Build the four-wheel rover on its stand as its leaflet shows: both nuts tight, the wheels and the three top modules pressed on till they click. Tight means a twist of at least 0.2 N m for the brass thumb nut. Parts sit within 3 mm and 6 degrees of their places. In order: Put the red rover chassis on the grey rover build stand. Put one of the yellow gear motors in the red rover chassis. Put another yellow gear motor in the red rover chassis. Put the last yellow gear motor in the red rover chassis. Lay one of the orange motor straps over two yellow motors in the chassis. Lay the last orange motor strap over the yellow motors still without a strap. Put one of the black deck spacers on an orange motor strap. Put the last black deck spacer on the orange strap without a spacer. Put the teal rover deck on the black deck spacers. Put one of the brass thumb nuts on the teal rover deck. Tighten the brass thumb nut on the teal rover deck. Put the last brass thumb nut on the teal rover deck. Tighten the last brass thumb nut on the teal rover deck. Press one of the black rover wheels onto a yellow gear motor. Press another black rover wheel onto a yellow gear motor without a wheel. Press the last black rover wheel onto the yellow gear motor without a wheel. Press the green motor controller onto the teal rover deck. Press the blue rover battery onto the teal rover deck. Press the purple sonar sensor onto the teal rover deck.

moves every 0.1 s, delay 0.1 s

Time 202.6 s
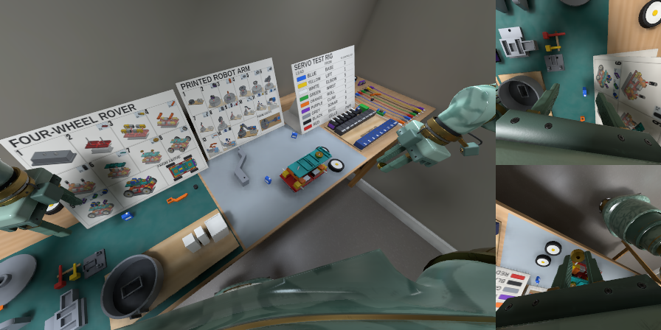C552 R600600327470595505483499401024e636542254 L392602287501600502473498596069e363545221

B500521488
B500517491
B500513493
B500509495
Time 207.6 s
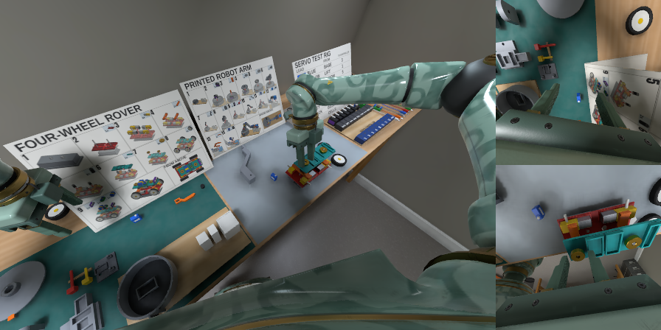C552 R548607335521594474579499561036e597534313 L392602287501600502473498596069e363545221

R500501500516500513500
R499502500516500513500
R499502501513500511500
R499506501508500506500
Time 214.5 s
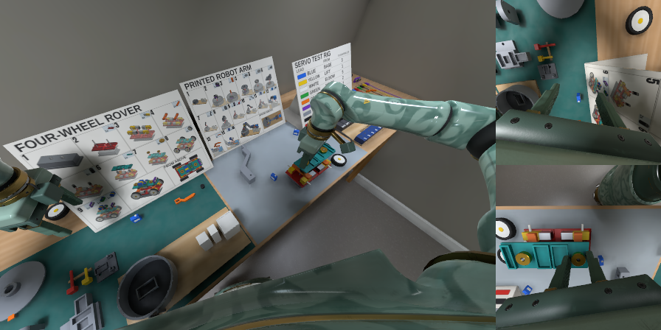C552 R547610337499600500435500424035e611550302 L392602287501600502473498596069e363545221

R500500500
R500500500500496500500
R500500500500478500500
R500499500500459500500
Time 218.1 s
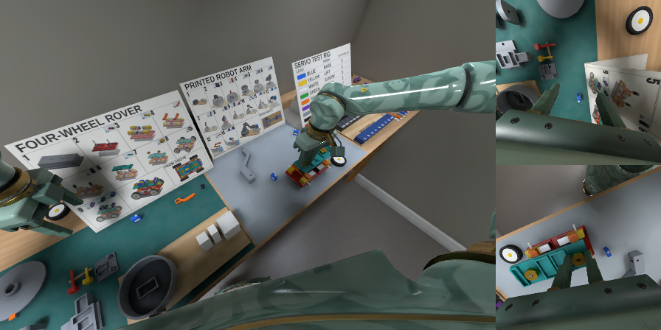C552 R547610337499600500412499453024e607529305 L392602287501600502473498596069e363545221

hold
R500499500500522499500
R500499500500543499500
R500499500500552500500
R501499500500553500500
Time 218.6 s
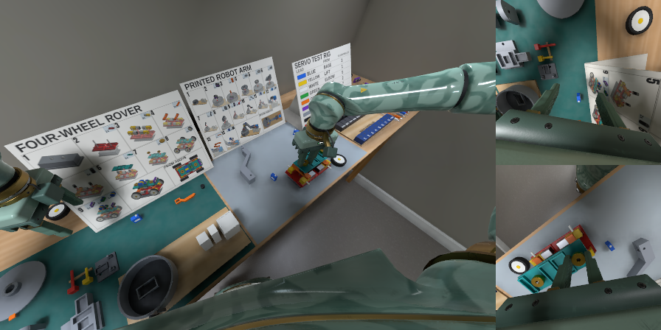C552 R548610337500600500400500491024e608531305 L392602287501600502473498596069e363545221

R501499500500553500500
R501500499500554500500
R501500499500554500500e500502500
R501499500500553500500
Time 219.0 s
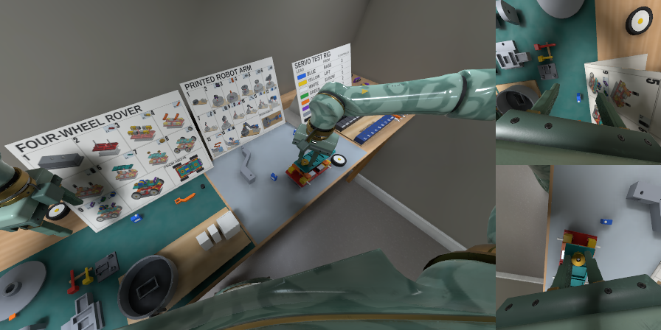C552 R548610337500600500424500565024e609533305 L392602287501600502473498596069e363545221

R501499500500553500500
R501499500500554499500
R500499500500553499500
R500499500500553499500
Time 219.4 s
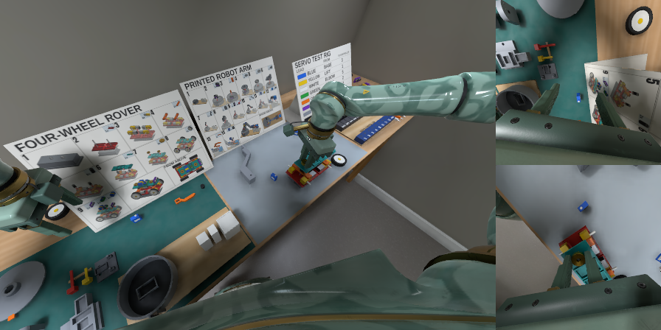C552 R548610337500600500492500600024e609535305 L392602287501600502473498596069e363545221

R500499500500553500500
R501499499501553500500
R501499499501553500500
R501499499500554500500
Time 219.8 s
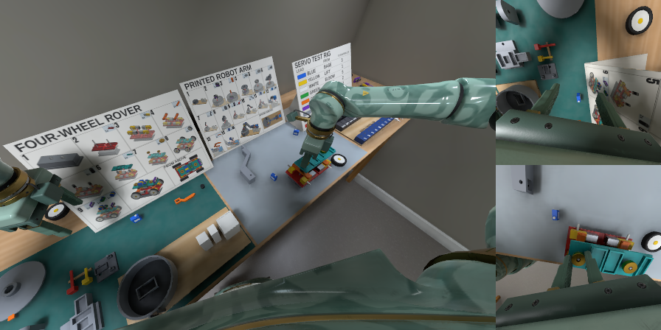C552 R547610336500600500564500576024e610538304 L392602287501600502473498596069e363545221

R501499499500554500500
R500499499500553499500e499503501
R500499499500553499500
R500499499500553500500
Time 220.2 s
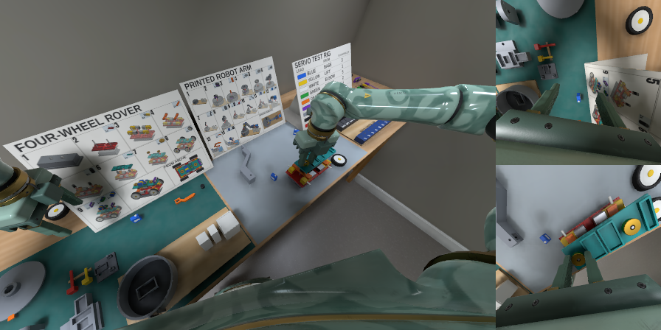C552 R547610336500600500600500508024e610540303 L392602287501600502473498596069e363545221

R500499499500554500500
R500499499500554500500
R500499499500553500500
R500499499500553500500
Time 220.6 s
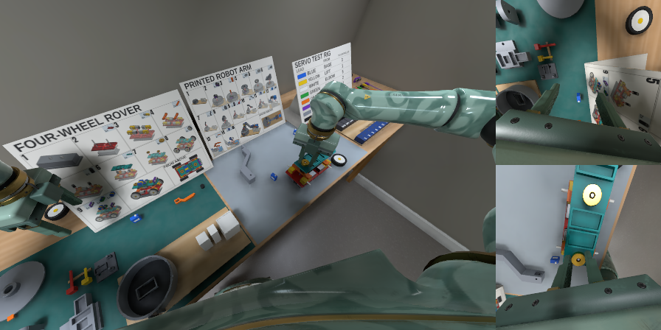C552 R547610337500600500576500435024e611544303 L392602287501600502473498596069e363545221

R500499499499553500500e499503500
R499499499499553500500
R499499499500553500500
R500499499500553500500
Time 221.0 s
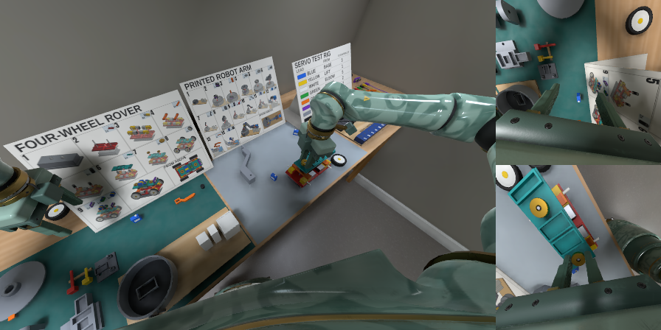C552 R547610337499600500507500400024e611547303 L392602287501600502473498596069e363545221

R500499499500553500500
R500499499500550500500
R500499500500532500500
R500499500500512500500
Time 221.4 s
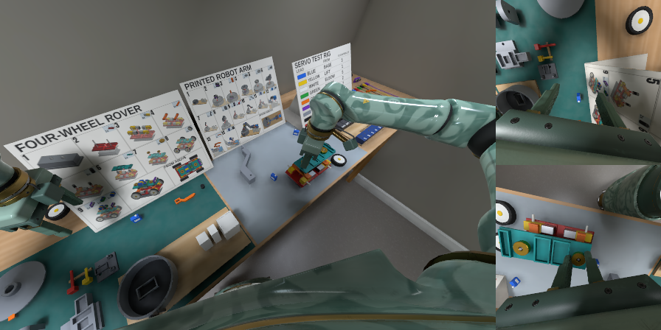C552 R547610337499600500439500421024e611550302 L392602287501600502473498596069e363545221

hold
hold
R500499499500500500514
R500499499500500500512
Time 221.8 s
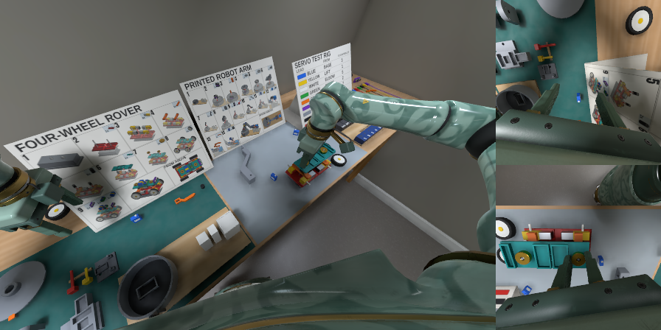C552 R547610337499600500435499424036e611550302 L392602287501600502473498596069e363545221

hold
R500499500
R500499500500496500500
R500500500500478500500
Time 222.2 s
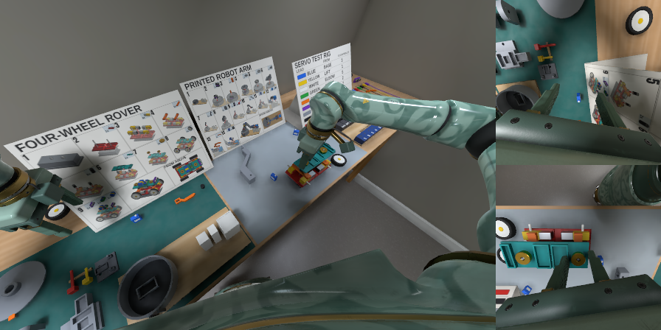C552 R547610337499600500437499422036e611550302 L392602287501600502473498596069e363545221

R500500499500458500500
R500500499500449500500
R501499499500447500500e501490501
R501499500500446500500
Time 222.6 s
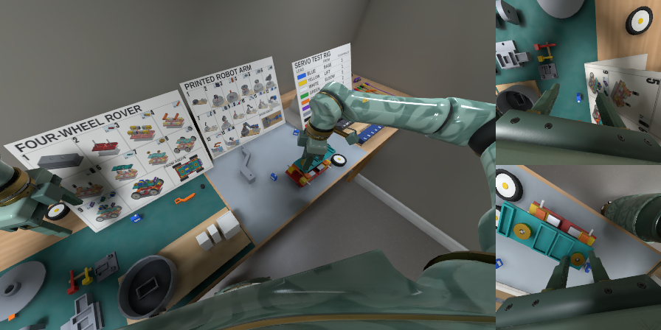C552 R547610337500600499500499400036e611547303 L392602287501600502473498596069e363545221

R500499500500447500500
R499500500500447500500
R500500500500447500500
R501500500500447500500
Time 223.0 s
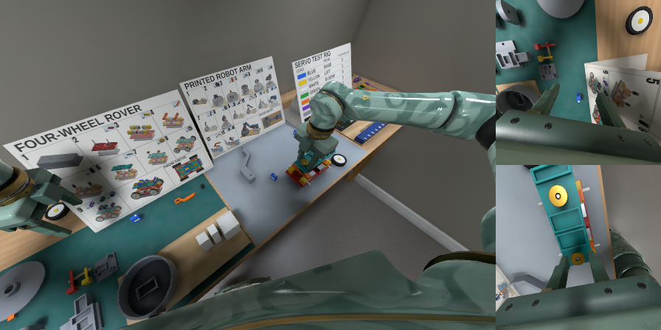C552 R547610337500600499571499430036e610544303 L392602287501600502473498596069e363545221

R501499500500447501500
R500499499500446501500e499490501
R500499500500446500500
R500499500500447500500
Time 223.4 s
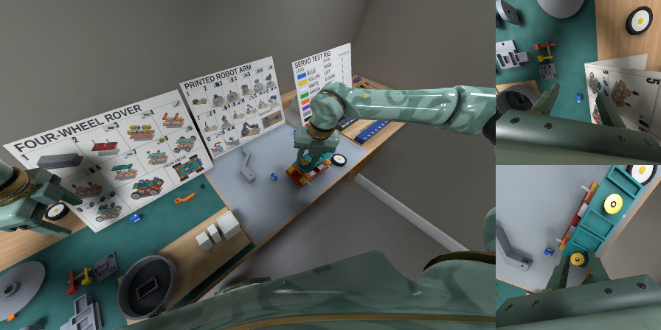C552 R547610336500600499600500501036e610540304 L392602287501600502473498596069e363545221

R501500500500447500500
R501500499500447500500
R501499499500447500500
R500499500500447500500
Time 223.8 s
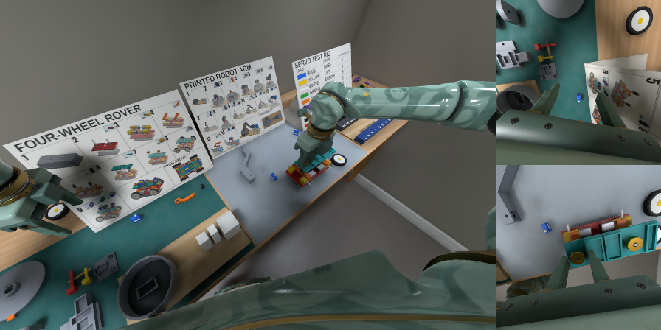C552 R548610336501600500570500571036e610538304 L392602287501600502473498596069e363545221

R500500500500447501500
R500500499500447501500
R500499499500446500500e498491501
R499499500500446500500
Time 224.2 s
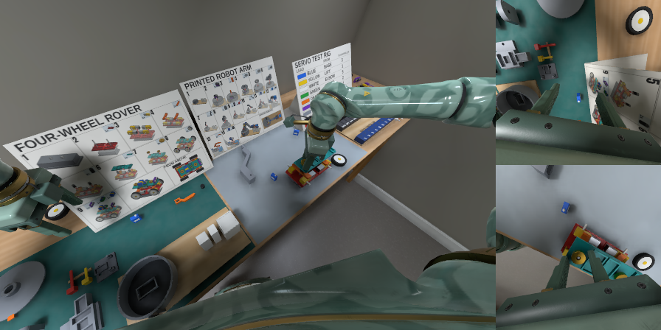C552 R548610336500600500499500600036e609536304 L392602287501600502473498596069e363545221

R499499500500447500500
R500500500500447500500
R500499500500447500500
R500499499500447500500
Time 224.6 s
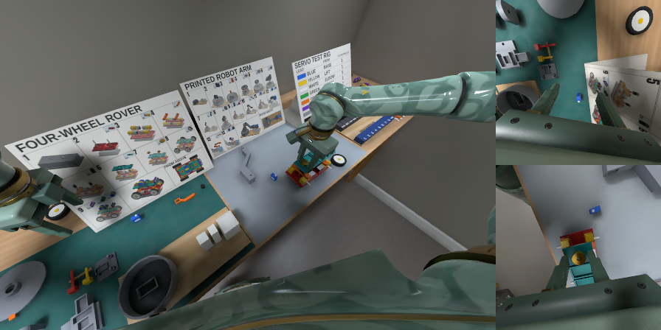C552 R548610337500600501428500570036e609533305 L392602287501600502473498596069e363545221

R500500499500447500500
R501500500500446500500e496491502
R501499500500447500500
R500499500500447500500
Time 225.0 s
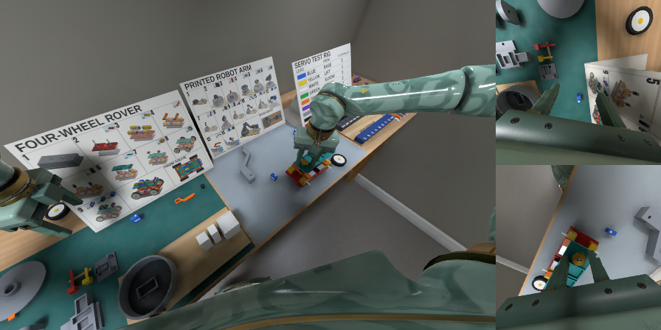C552 R548610337500600501400500498036e608530305 L392602287501600502473498596069e363545221

R500499500500450500480
R500500500500468500500
hold
hold
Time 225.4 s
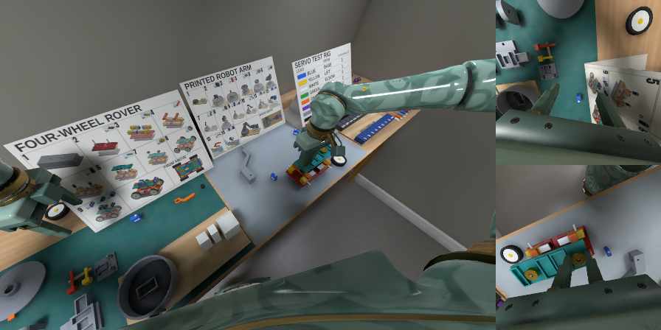C552 R548610337499600500412499452024e607528305 L392602287501600502473498596069e363545221

hold
hold
R500500500500522500500
R500500500500544500500
R500500500500553500500
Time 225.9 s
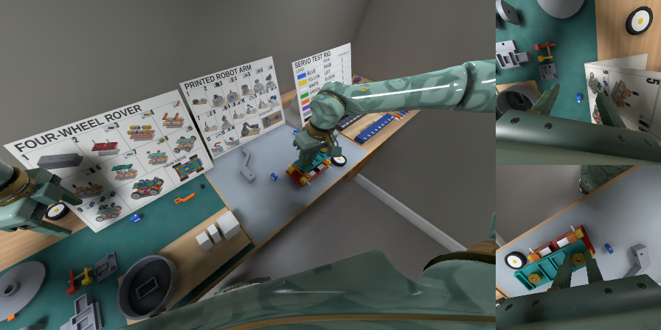C552 R548610337500600500402500482024e608529305 L392602287501600502473498596069e363545221

R501500499500553500500
R501500499500553500500
R501500500500553500500
R501500500500553500500e502503499
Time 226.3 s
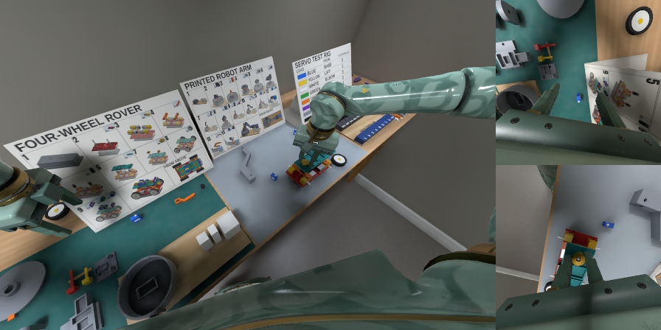C552 R548610337500600500418500557024e609533305 L392602287501600502473498596069e363545221

R501500500500553500500
R501500500500553500500
R501500500500553500500
R501500500500554500500
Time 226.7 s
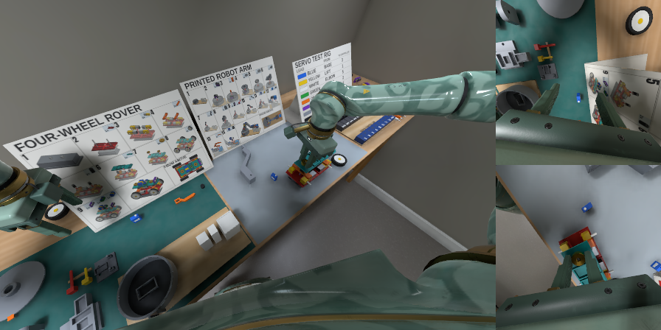C552 R548610337500600500482500598024e609535304 L392602287501600502473498596069e363545221

R501500499500554499500
R501500499500553499500
R501500499500553500500
R501500499500553500500e501505499
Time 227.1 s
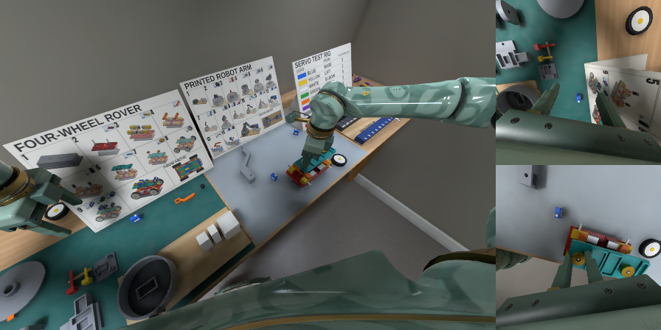C552 R548610336501600500557500582024e610538304 L392602287501600502473498596069e363545221

R501500499500553500500
R501500499500554500500
R501500499500554500500
R500500499500553500500
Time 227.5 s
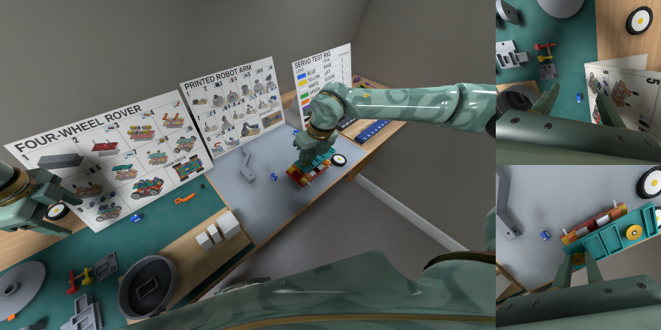C552 R547610336500600500598500517024e611541303 L392602287501600502473498596069e363545221

R500500499499553500500e500503500
R500500499499553500500
R500499499500553499500
R500499499500554499500
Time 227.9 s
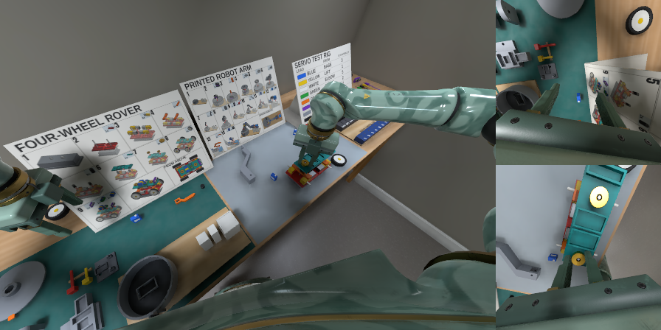C552 R547610337500600499582500443024e611543303 L392602287501600502473498596069e363545221

R500499499500554500500
R500499499500553500500
R500499499500553500500
R500499499500553500500
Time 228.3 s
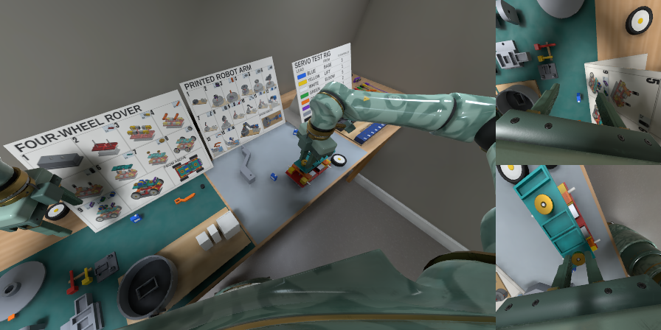C552 R547610337500600500517500401024e611546303 L392602287501600502473498596069e363545221

R500499499500553500500e501504499
R500499499500553500500
R500499500500550500500
R500499500500532500500
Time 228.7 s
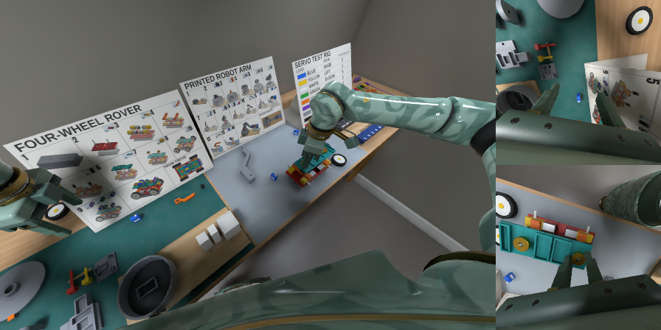C552 R547610337500600500444500417024e611548302 L392602287501600502473498596069e363545221

hold
hold
hold
R500499500500500500515
R500499500500500500512
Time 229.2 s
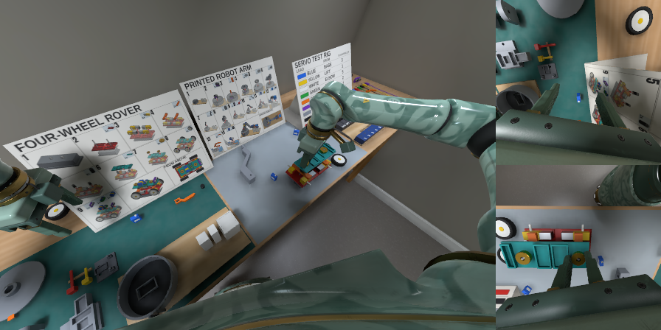C552 R548610337500600500436500423024e611549302 L392602287501600502473498596069e363545221

hold
hold
R500500499500488500500
R500500499500467500500
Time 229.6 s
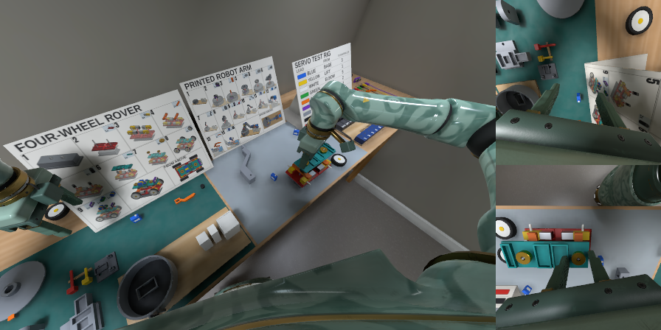C552 R548610337500600500437500422036e611549302 L392602287501600502473498596069e363545221

R500500499500452501500
R500499500500448501500
R500499500500447500500
R500500500500446500500e499490502
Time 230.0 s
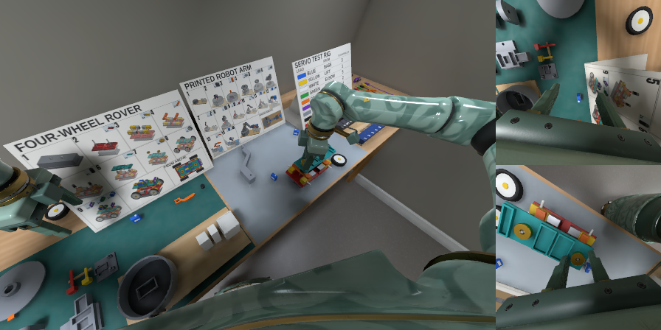C552 R547610337499600499500499400036e611546303 L392602287501600502473498596069e363545221

R500500500500446500500
R500499500500447500500
R501499500500447500500
R501500500500447500500
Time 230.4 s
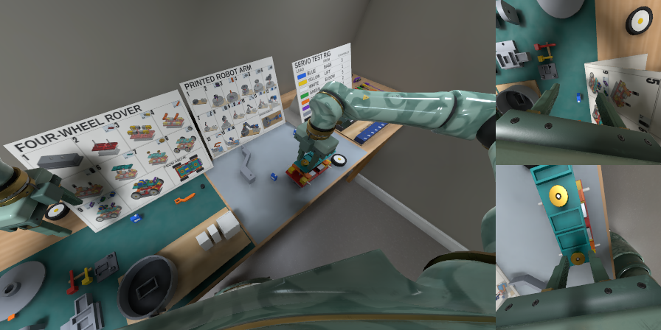C552 R547610337500600499571499430036e610543303 L392602287501600502473498596069e363545221

R500500500500447500500
R499499500500447501500
R500499499500447501500
R500499499501447500500e499491501
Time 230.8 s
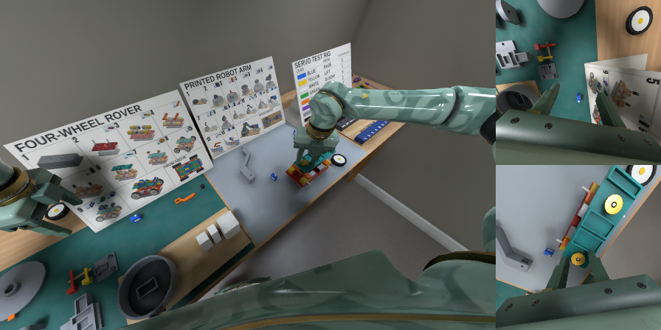C552 R547610337500600499600500501036e610541304 L392602287501600502473498596069e363545221

R501500499500447500500
R500499500500447500500
R500499500500447500500
R500499499500446500500
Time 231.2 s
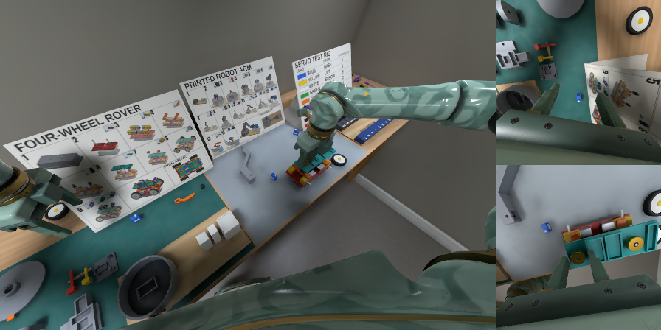C552 R548610336501600500570499571036e610537304 L392602287501600502473498596069e363545221

R500500499500447500500
R500500500500447500500
R500499500500447500500e498490501
R500499500500447500500
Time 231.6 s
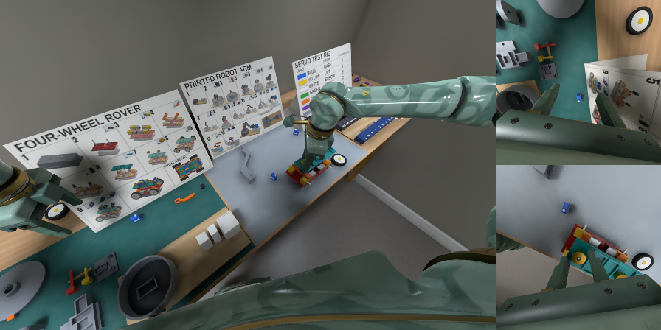C552 R548610336501600501499499600036e609535304 L392602287501600502473498596069e363545221

R500499500500446500500
R500500499499447500500
R500500500499447500500
R501500500500447500500
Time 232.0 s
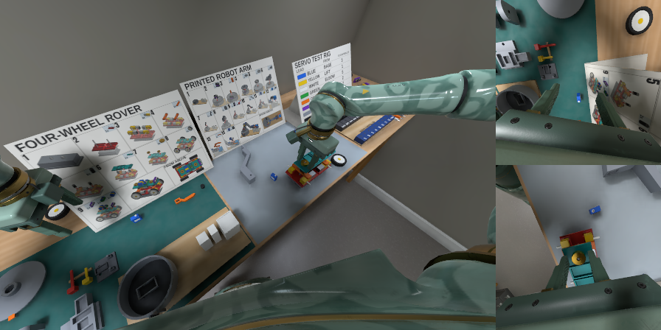C552 R548610337500600500428500570036e608532305 L392602287501600502473498596069e363545221

R501500499500447500500
R500500499500447500500
R500500500500446500500
R500499500500446500500
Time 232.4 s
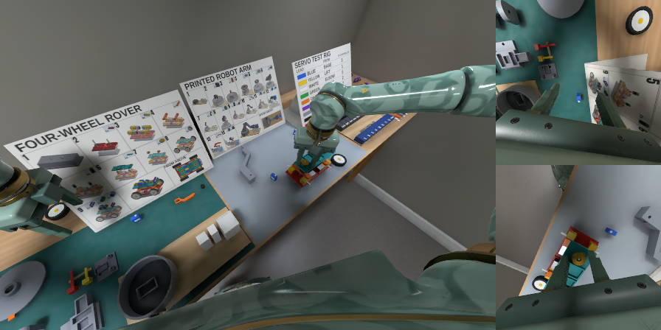C552 R548610337500600500400500498036e608530305 L392602287501600502473498596069e363545221

R500499500500459500480
R500499499500480500500
hold
hold
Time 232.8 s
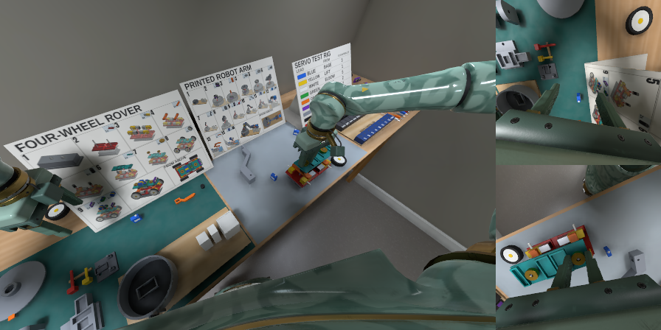C552 R548610337499600500412500452025e608529305 L392602287501600502473498596069e363545221

hold
hold
R500499500500522500500e500499500
R500499500500544500500
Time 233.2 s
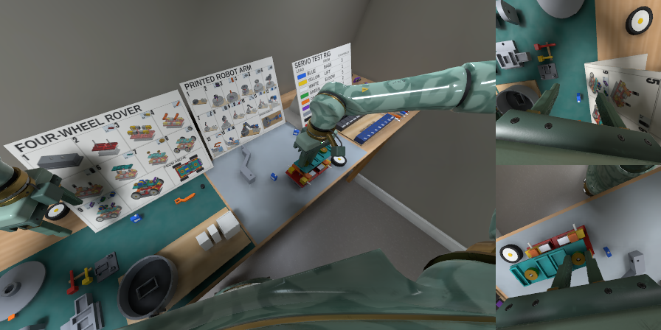C552 R548610337499600500407500463025e607529305 L392602287501600502473498596069e363545221

R500499500500553500500
R501499500500553500500
R501499500500553500500
R501500500500553500500
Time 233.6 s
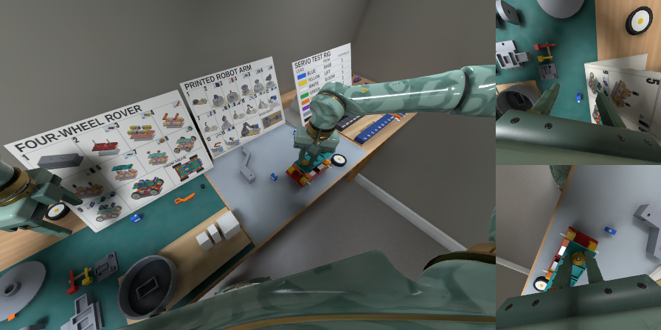C552 R548610337500600500408499539025e608532305 L392602287501600502473498596069e363545221

R501500500500553500500
R501500500500554500500e502503499
R501500500500554500500
R501500499500553499500
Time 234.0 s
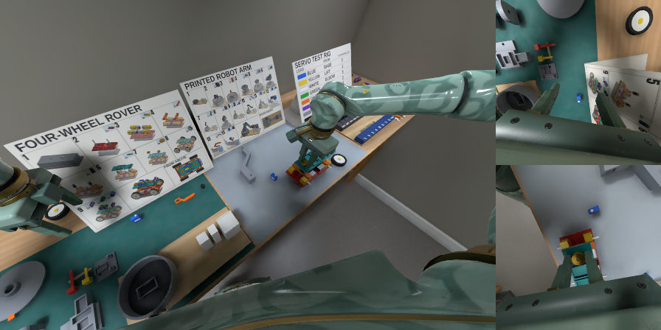C552 R548610337500600500463500593025e609533305 L392602287501600502473498596069e363545221

R501500499500553499500
R501500499500553500500
R500500499500554500500
R501499499500554500500
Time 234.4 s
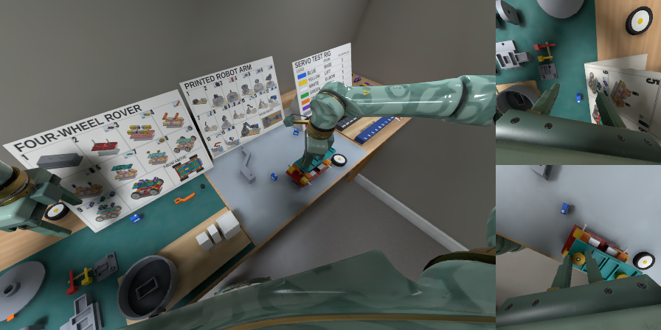C552 R548610336501600500540500592025e610537304 L392602287501600502473498596069e363545221

R501499499500553500500
R501499499500553500500
R500499499500554500500e500502500
R500499500500554500500
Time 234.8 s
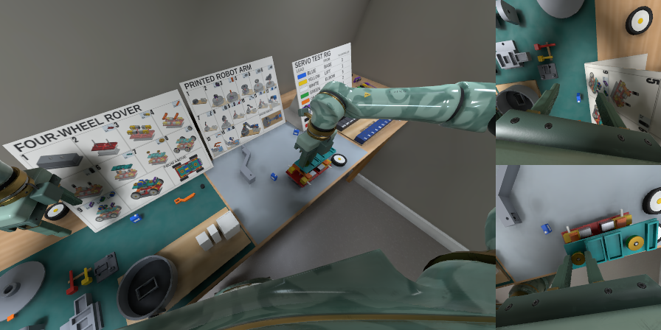C552 R547610336500600500593500536025e610539303 L392602287501600502473498596069e363545221

R500500500500553499500
R500500499500553499500
R500499499500553500500
R501499499500553500500
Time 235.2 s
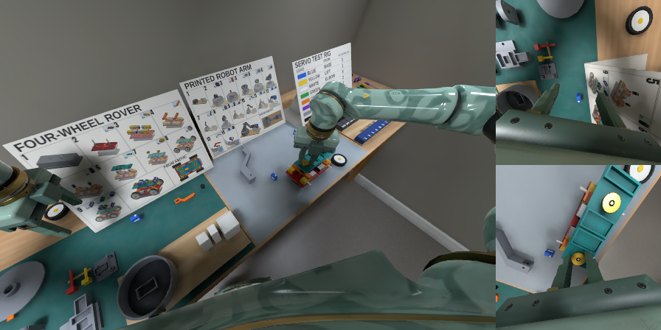C552 R547610337500600500592500460025e611542303 L392602287501600502473498596069e363545221

R500499499500553500500
R500499499500554500500
R500499499500554500500
R500499499500553500500e499504500
